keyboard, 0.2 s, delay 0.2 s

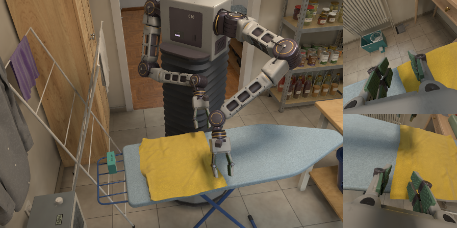R 127 969 1214, 5 71 -70, -100 1 -6, 51. L 187 968 886, 7 74 -66, -99 0 -11, 52. Camera 1917, -2 59 81, 100 3 0

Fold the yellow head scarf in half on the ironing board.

R> f2 x12 L> a1 f2 x12
